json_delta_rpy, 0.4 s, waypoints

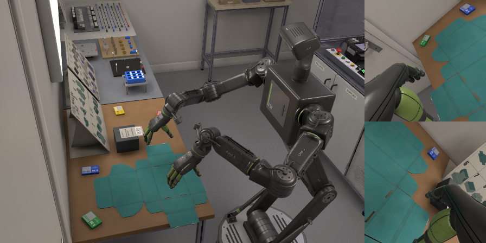R 566 -206 101, -14 -9 -99, 99 0 -15, 96, tips 15 -12 123, 21 106 124, 4 106 125, -13 107 122, -28 104 102. L 552 161 197, -11 0 -99, -99 0 11, 96, tips 15 12 123, 21 -106 124, 4 -106 125, -13 -107 122, -28 -104 102. Base. Camera 898 1187 1278, -24 -76 -60, -96 27 4

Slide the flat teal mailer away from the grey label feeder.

{"right": {"position": {"x": 10.6, "y": -0.2, "z": -36.4}, "thumb": {"thumb_x": 0.0, "thumb_y": 0.1, "thumb_z": 0.0}}, "left": {"position": {"x": 13.0, "y": 14.6, "z": -96.5}, "rotation": {"roll": 0.0, "pitch": -0.1, "yaw": 0.0}}, "base": {"forward": 0.1, "left": 0.4, "turn_left": 0.0}}
